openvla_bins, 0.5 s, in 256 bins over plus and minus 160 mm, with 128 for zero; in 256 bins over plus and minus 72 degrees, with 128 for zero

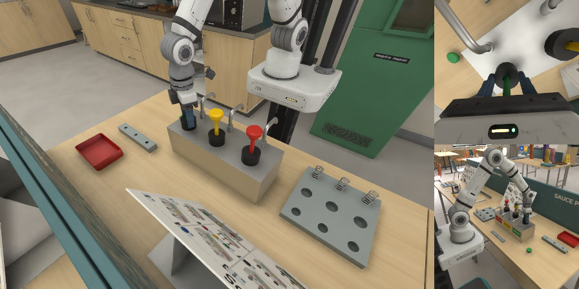R -99 -87 660, 2 71 70, 42 63 -65, 52. Base. Camera 556, -2 -72 -70

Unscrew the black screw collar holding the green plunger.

128 130 130 128 128 128 152 128 128 128
